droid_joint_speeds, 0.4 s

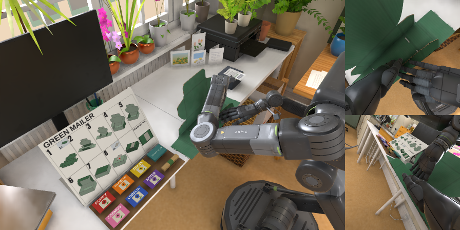R joints -10 13 -16 122 33 -56 -29, 347 -64 739, 21 21 -95, 66 69 30, 29, tips 56 104 74, 27 143 97, 5 153 102, -18 147 93, -40 123 85. L joints 64 17 -75 91 66 -97 69, 382 8 802, -66 0 -75, -75 0 66, 30, tips 55 -104 74, 27 -144 97, 4 -153 102, -18 -145 97, -40 -123 85. Torso joints 270. Base. Camera 52 760 1609, 48 -54 -69, -76 -65 -2

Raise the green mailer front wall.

[-0.15, 0.03, 0.00, 0.11, 0.00, 0.10, -0.01, 0.69, 0.000, 0.000, 0.000, 0.000, 0.000, 0.000, 0.000, 0.000, 0.000, 0.002, -0.003, 0.006, 0.000, 0.000, 0.000, 0.00, 0.00, 0.00, 0.00, 0.00, 0.00, 0.00, 0.84, 0.000, 0.000, 0.000, 0.000, 0.000, 0.000, 0.000, 0.000, 0.000, 0.000, 0.000, 0.000, 0.000, 0.000, 0.000, 0.000, 0.000, 0.000, 0.000]
